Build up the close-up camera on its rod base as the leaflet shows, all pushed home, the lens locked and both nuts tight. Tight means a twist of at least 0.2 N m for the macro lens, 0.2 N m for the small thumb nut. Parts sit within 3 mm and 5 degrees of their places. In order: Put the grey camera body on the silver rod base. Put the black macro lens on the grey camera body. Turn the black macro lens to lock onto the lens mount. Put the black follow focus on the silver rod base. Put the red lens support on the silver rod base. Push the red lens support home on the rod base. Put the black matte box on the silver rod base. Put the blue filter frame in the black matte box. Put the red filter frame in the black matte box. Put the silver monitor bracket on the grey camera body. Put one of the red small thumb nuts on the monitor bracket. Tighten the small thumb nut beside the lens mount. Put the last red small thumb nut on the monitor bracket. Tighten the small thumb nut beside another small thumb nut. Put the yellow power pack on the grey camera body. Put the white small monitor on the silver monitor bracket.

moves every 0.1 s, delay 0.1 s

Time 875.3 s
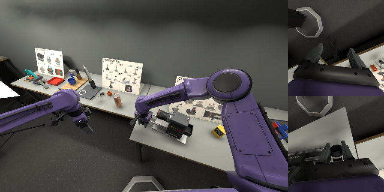C545 R498651334500600500412500547035e561546306 L420627320500600499447501585082e369561254

hold
hold
hold
hold
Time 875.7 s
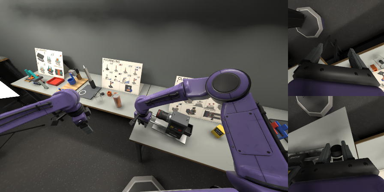C545 R497651334500600500412500547035e559546307 L420627320500600500447501585082e369561255

hold
R500500499
R499501500
R499501500501501499500
R500500500
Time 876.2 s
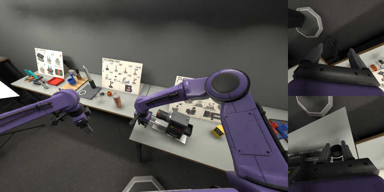C545 R497651334500600500412500548035e559546307 L420627320500600500447500585082e369561255

R502499499
R504499498
R505499497
R506499496
